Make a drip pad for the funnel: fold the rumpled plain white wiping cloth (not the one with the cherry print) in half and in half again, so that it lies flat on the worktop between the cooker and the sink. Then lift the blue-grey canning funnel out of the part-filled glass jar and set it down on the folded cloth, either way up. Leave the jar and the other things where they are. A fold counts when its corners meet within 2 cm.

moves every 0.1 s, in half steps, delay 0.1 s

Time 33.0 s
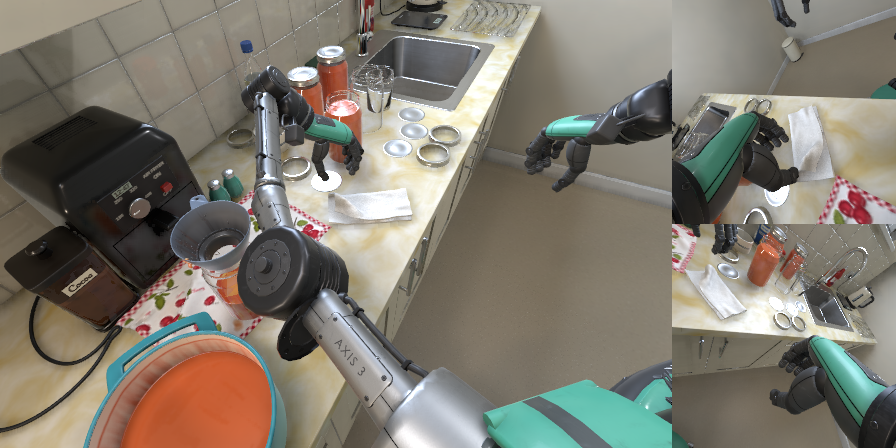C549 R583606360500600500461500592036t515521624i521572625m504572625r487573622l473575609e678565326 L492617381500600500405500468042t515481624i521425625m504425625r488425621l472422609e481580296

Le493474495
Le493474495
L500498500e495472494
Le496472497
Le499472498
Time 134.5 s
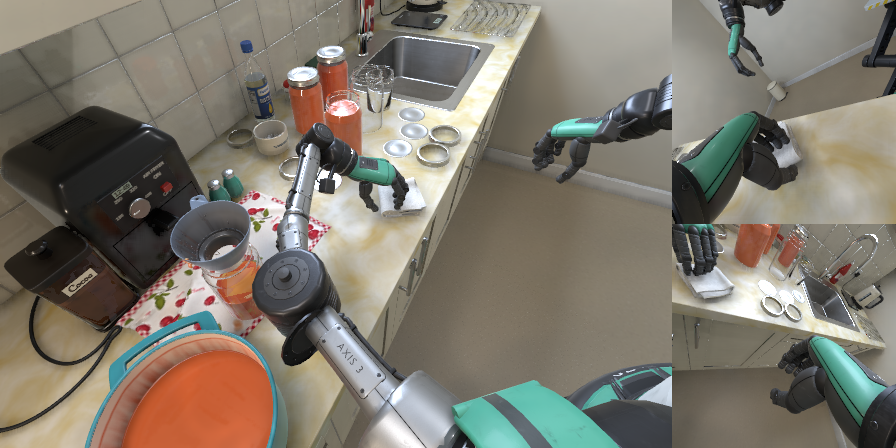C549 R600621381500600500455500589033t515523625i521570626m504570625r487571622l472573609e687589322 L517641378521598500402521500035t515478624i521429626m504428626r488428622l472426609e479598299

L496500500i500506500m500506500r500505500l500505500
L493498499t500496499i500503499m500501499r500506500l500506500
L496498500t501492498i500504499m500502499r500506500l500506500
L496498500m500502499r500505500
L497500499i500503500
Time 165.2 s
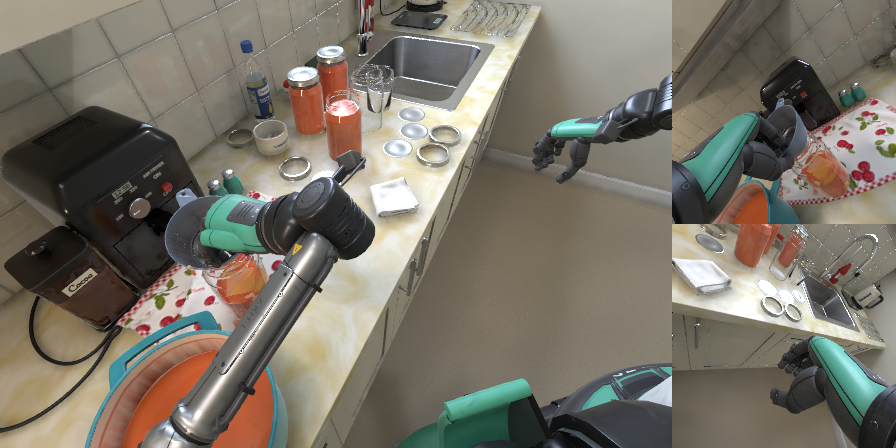C549 R600621380500600500455500589033t515523625i521570626m504570625r487571622l472573609e687589322 L458596320466592516584538461000t516462624i521448625m504449624r487446622l471447610e454586231

Lt503465481i497519490r501507497l501500500
L500500500
L500496500
L500488500t503467482l501502500
L500474500
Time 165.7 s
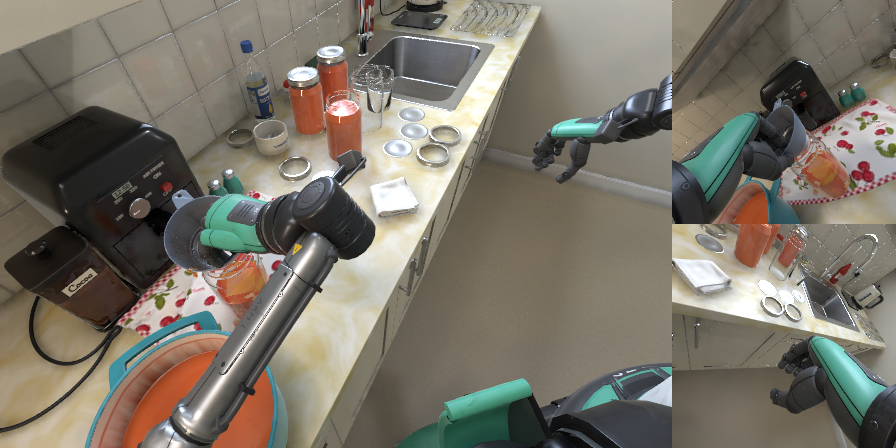C549 R600621380500600500455500589033t515523625i521570626m504570625r487571622l472573609e687589322 L458596320466593516584538461000t517461624i521448625m505450624r487447623l472448610e454586231

L500460500t502470485i498519491m499504498
L502448499t500478490i498516492m499502499
L502444499i498517492
L500450500
L500460500t501479491i503518492
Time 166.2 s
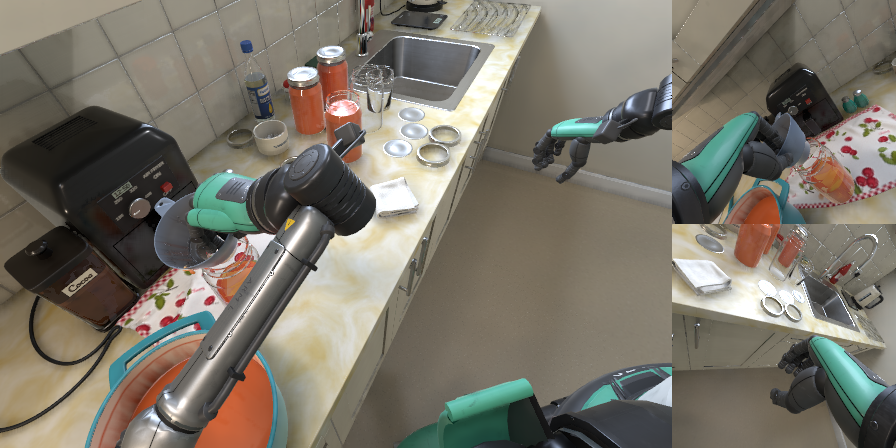C549 R600621380500600500455500589033t515523625i521570626m504570625r487571622l472573609e687589322 L458586320466593516584538461000t516459623i516446625m504449624r487451621l473450609e454582234

L499476498
hold
Lt497477489i495515493m500501499
hold
L503500501
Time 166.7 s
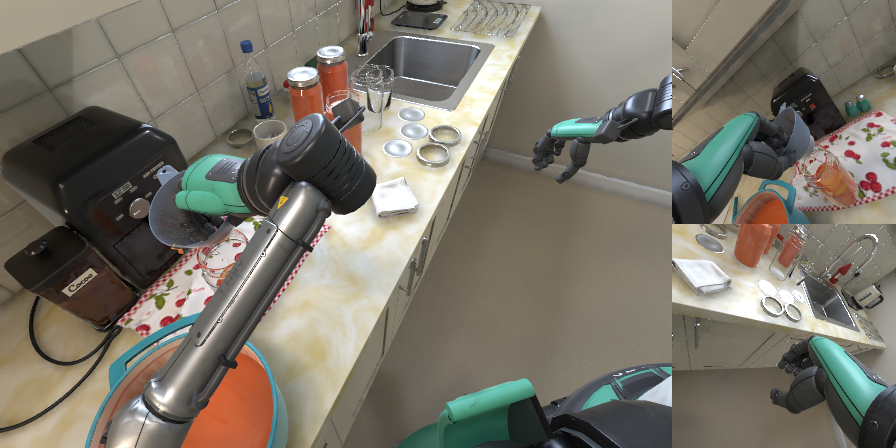C549 R600621380500600500455500589033t515523625i521570626m504570625r487571622l472573609e687589322 L458580320466593516584538461000t519462624i526449625m504450623r487448622l473450609e454579235

L511500508498502501500
L520498517t496476490r502507497
L538496530496506502500
L556496543496508505500
L571494555496512505500
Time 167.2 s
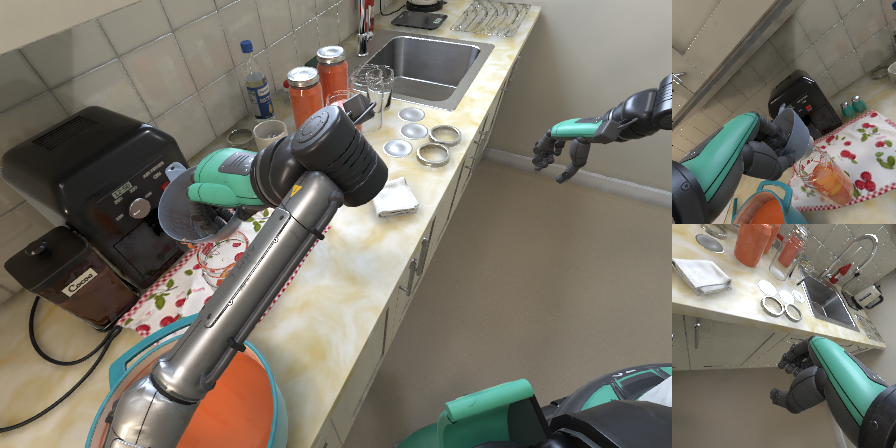C549 R600621380500600500455500589033t515523625i521570626m504570625r487571622l472573609e687589322 L460580322466593516583538460000t518462624i525448625m504450623r488449622l473450609e454575238

L581496564496514505500
L584502567494514505500t496474488i495516493m501501500r501507496e528436576
L583512565494514505500t495476489i495515493e532444576
L580524562494512505500t496473487i496518492m500502500e535456576
L579536561493514504500t497471485i497521490m500503499e538468577
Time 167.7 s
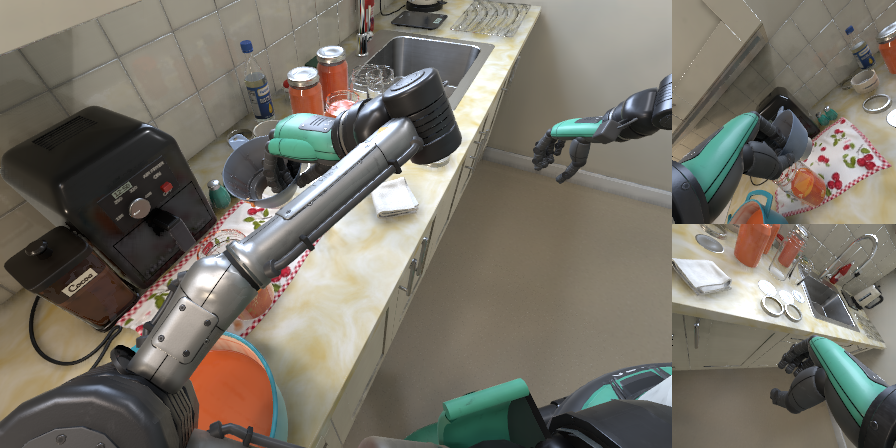C549 R600621381500600500455500589033t515523625i521570626m504570625r487571622l472573609e687589322 L481581339463592515576539448000t517460624i522447626m505449624r488450622l473450609e460560257

L579544561493514504500t497472486i496520490r501507496e544466572
L576546560496514505500t498472486e551464568
L576546560496514505500t499469483i499523488m500504497e554472569
L576546560496514505500m500504498e554486573
L576548560494514505500e557498576
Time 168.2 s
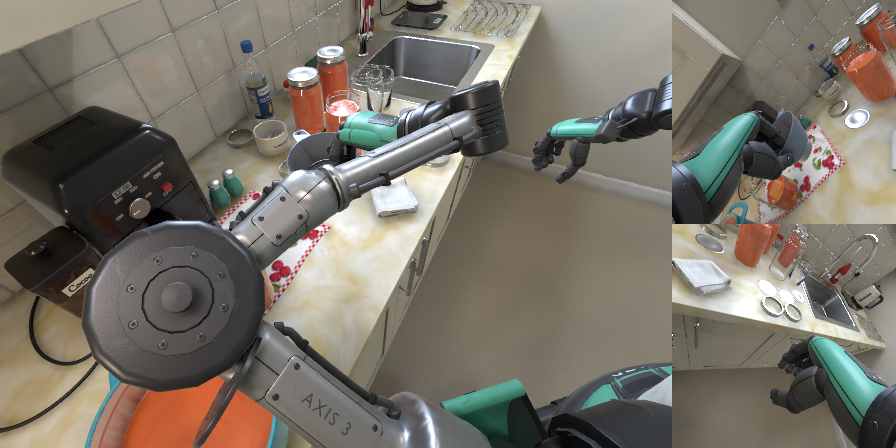C549 R600621381500600500455500589033t515523625i521570626m504570625r487571622l472573609e687589322 L501592354461591513568538437000t517460623i521447626m504450624r488450621l473450609e472552276

L576548560494514505500r500505497e558506573
L572548557496512505500e560510568
L568548553496512505500e558512560
L557550545496512505500t498470484r501506497
L545552535496510502500
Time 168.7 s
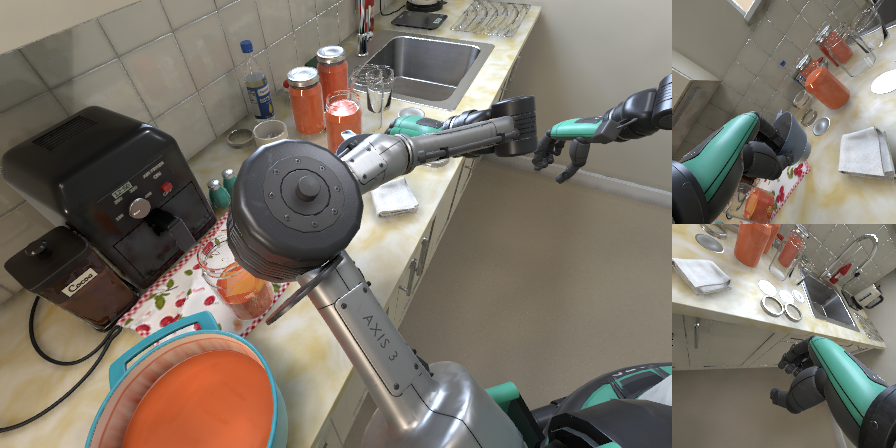C549 R600621381500600500455500589033t515523625i521570626m504570625r487571622l472573609e687589322 L520605369458590513559537428000t516459623i520447626m504450624r487450621l473450609e487553294

L532554526498508501500
L523554518498506501500
L518550513499504503500t496477489i500519491m500502499r501505497
L514542509t495480491i500518492m500501500e515514515
L508530507500502500500e512508510
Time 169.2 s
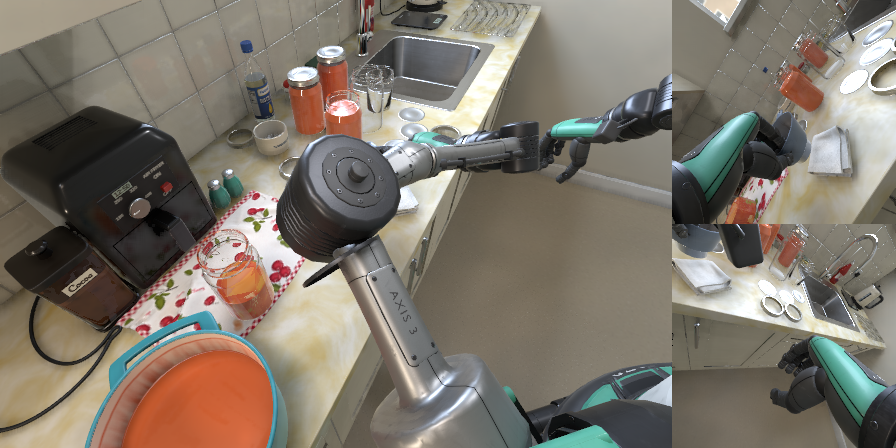C549 R600621381500600500455500589033t515523625i521570626m504570625r487571622l472573609e687589322 L528617375458590512553536424000t516459623i519447626m504450624r487450621l473450609e495559303

L506518503500504500500r501504498
L503510501
L500502500
hold
L500498500
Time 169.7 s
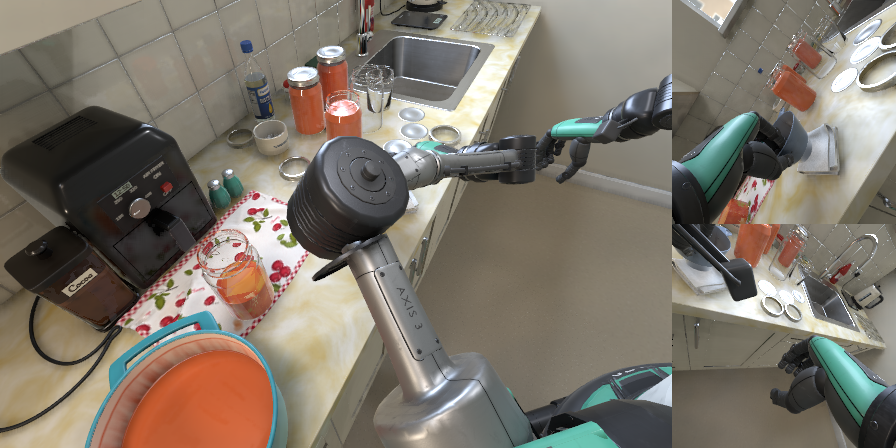C549 R600621381500600500455500589033t515523625i521570626m504570625r487571622l472573609e687589322 L530623376457589513552536422000t516460624i521447626m504449624r488449621l473450609e496561304

hold
L504500503
L505502506
L505504506
L502506504
L500508500
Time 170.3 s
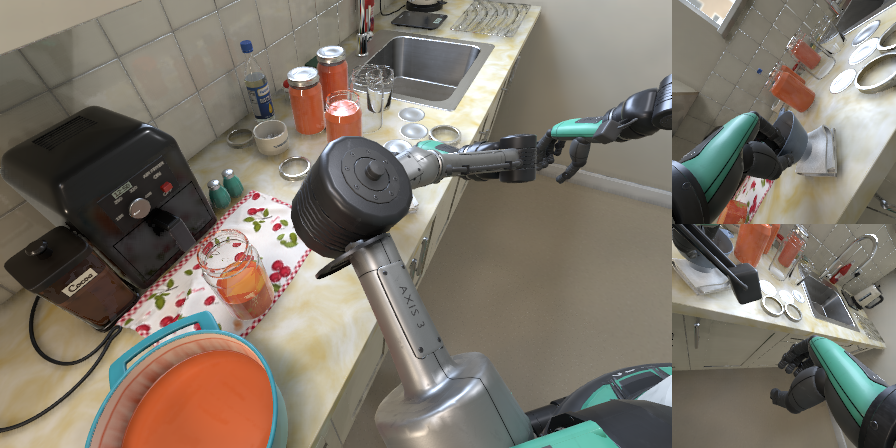C549 R600621381500600500455500589033t515523625i521570626m504570625r487571622l472573609e687589322 L531624377457589513552536422000t516460624i521447626m504449624r488449621l473450609e497561305

L499510498
L499510498
L500508500
L500508500
L502508499
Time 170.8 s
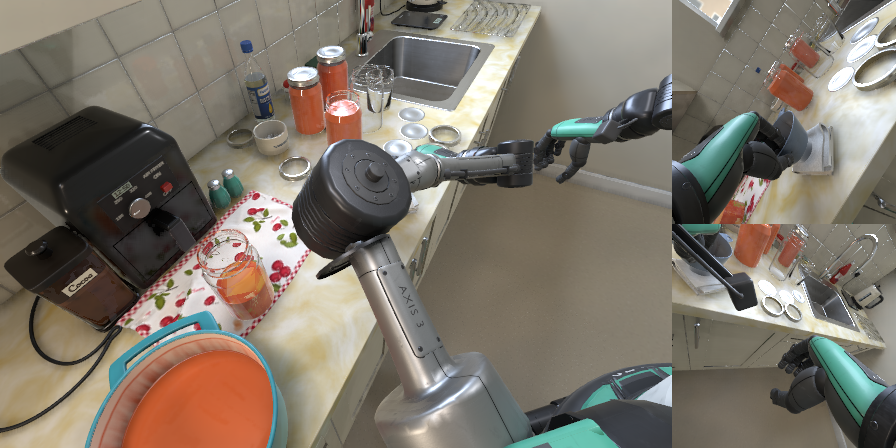C549 R600621381500600500455500589033t515523625i521570626m504570625r487571622l472573609e687589322 L531626377457589513552536422000t516460624i521447626m504449624r488449621l473450609e497562305

L502510499
L500508500
L500508500
L500508500
L500510500
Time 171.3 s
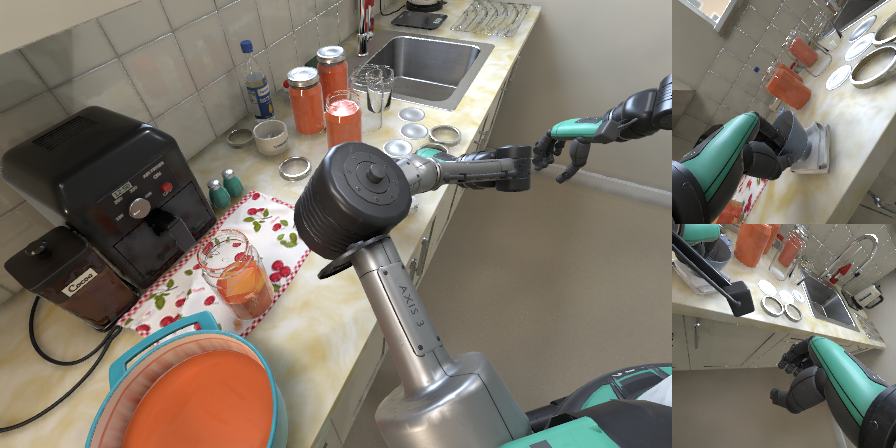C549 R600621381500600500455500589033t515523625i521570626m504570625r487571622l472573609e687589322 L531629377457589513552536422000t516460624i521447626m504449624r488449621l473450609e497564306

L499510498
L499512498
L500510500
L500496500
hold
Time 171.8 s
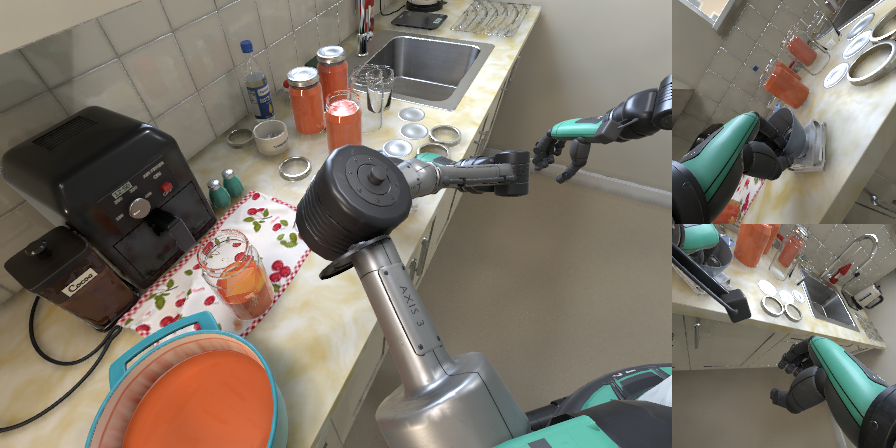C549 R600621380500600500455500589033t515523625i521570626m504570625r487571622l472573609e687589322 L531631377457589513552536422000t515461624i521447626m504449624r488449621l473450609e498565307

hold
hold
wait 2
L498500501t497488495i499509496r501503499
Lt500499500i500501500m500501500r500501500
Lt500501500i500499500m500499500r500499500l500499500
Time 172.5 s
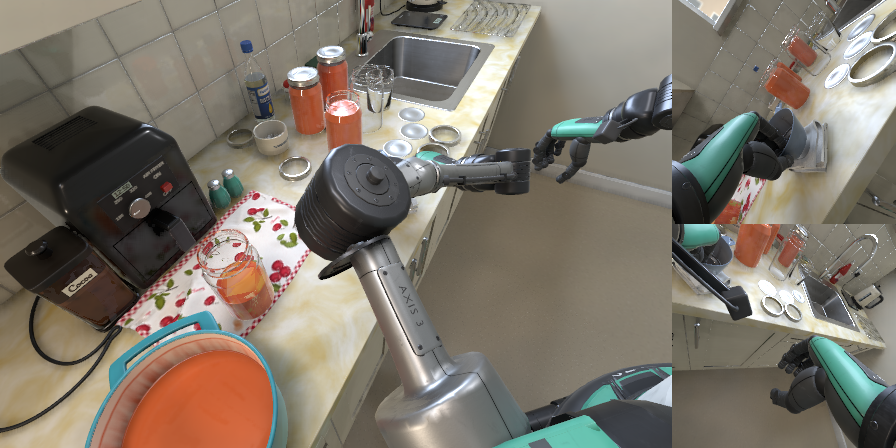C549 R600621380500600500455500589033t515523625i521570626m504570625r487571622l472573609e687589322 L531630377457589513552536422000t515462624i520447625m504449624r488449621l473450609e497564306

Lt500501500i500498500m500498500r500498500l500498500
Lt499501500i500498500m500497500r500497500l500497500
Lt499502500i500497500m500496500r500497500l500496500
Lt499508500i500489500m500490501r500491500l499490500
Lt500513500i500486500m500487501r500485500l500485500
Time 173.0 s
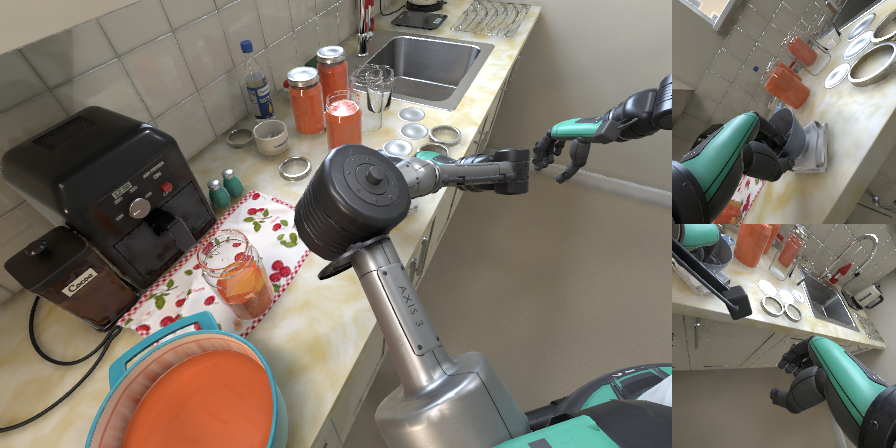C549 R600621381500600500455500589033t515523625i521570626m504570625r487571622l472573609e687589322 L531630377457589513552536422005t515465624i520444626m504445624r488445621l473446609e497565306

Li501488500m500486501l500485500
Lm500491500r500491501l500492500
Lt500502500l500493500
hold
Lr500499500
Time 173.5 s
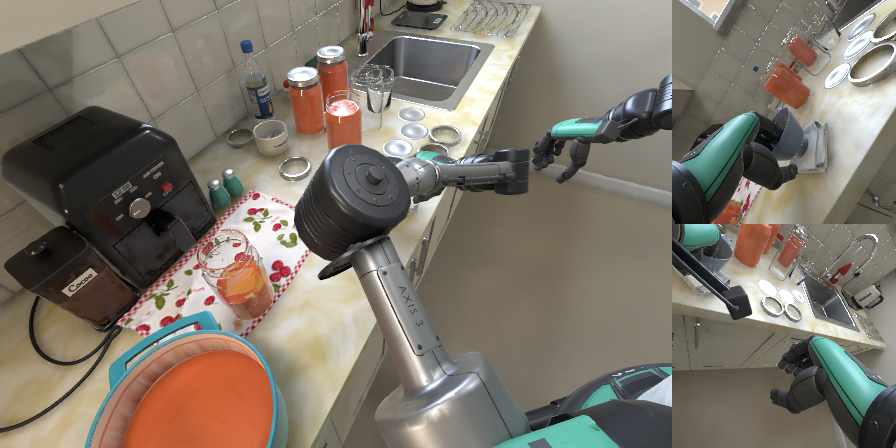C549 R600621381500600500455500589033t515523625i521570626m504570625r487571622l472573609e687589322 L531630377457589513552536422032t515477624i521430626m504430625r488430622l472429610e497565306

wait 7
L502496499
L504492498
L507484496
L513474495
L514464493
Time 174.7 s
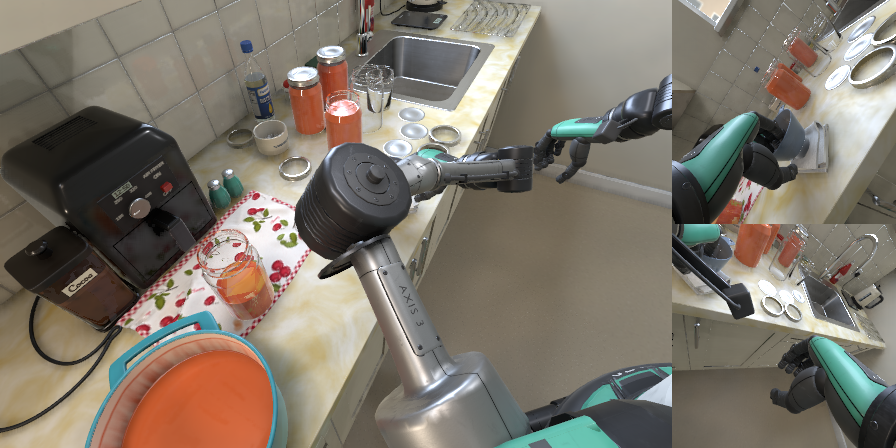C549 R600621381500600500455500589033t515523625i521570626m504570625r487571622l472573609e687589322 L532628377457589513552536422032t515477624i521430626m504430625r488429622l472427610e498564306

L510456488
L500448482
L486444473e480468474
L473444469e472466467
L465446467
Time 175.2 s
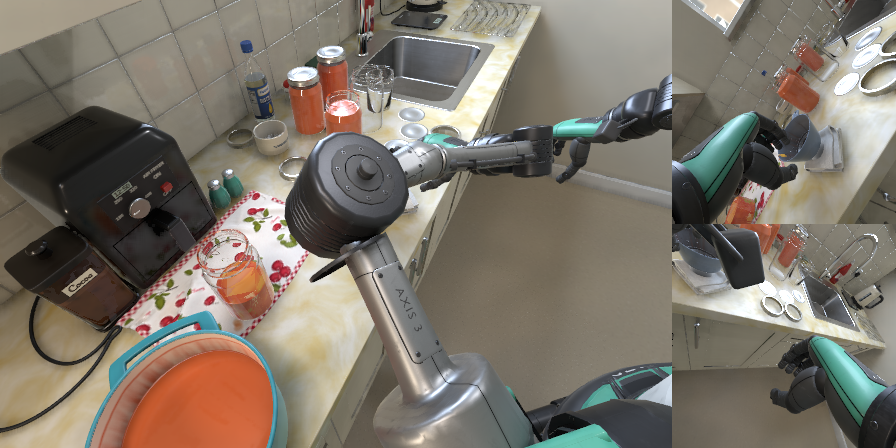C549 R600621381500600500455500589033t515523625i521570626m504570625r487571622l472573609e687589322 L531616373457589514552537423032t515477624i521430626m504430625r488429622l472427610e496559303

L466456468
L473470478
L485482488
hold
hold
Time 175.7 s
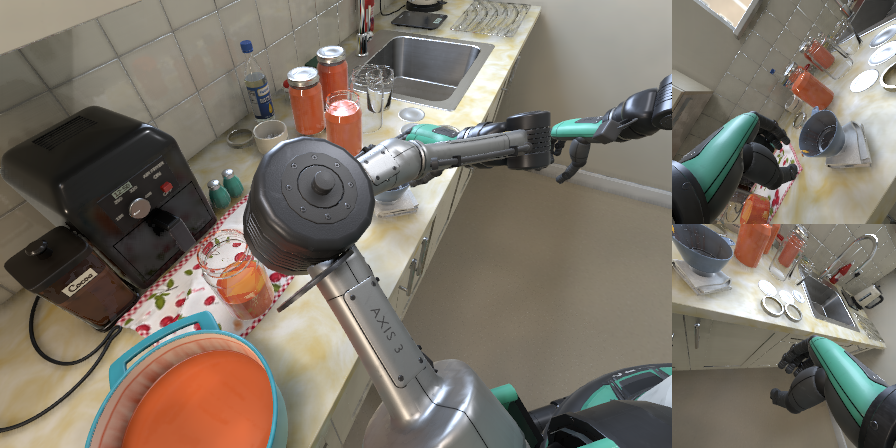C549 R600621380500600500455500589033t515523625i521570626m504570625r487571622l472573609e687589322 L525607367457589514552536423032t515477624i521430626m504430625r488429622l472427610e488554296

hold
L499500498
hold
hold
hold
hold
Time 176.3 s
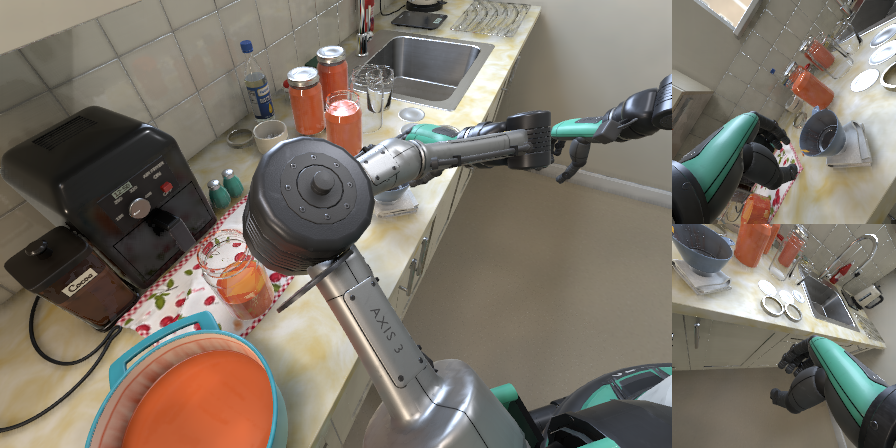C549 R600621381500600500455500589033t515523625i521570626m504570625r487571622l472573609e687589322 L525607367457589513552536423032t515477624i521430626m504430625r488429622l472427610e488554295

hold
hold
hold
hold
hold
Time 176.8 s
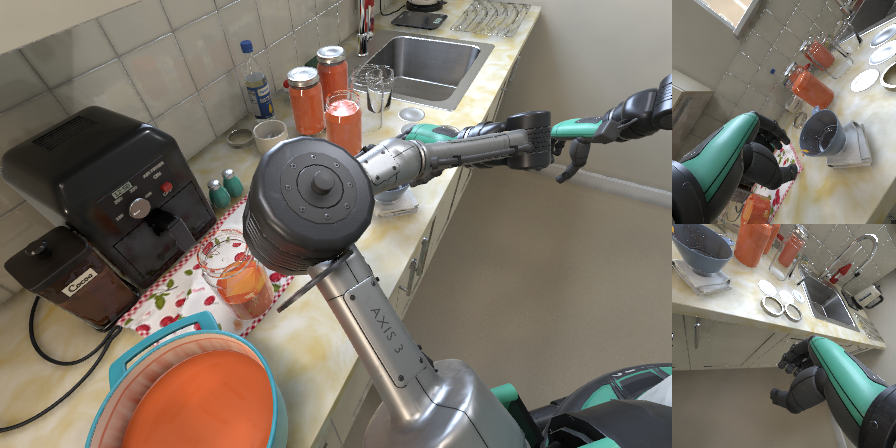C549 R600621381500600500455500589033t515523625i521570626m504570625r487571622l472573609e687589322 L525607367457589513552536423032t515477624i521430626m504430625r488429622l472427610e488554295

done
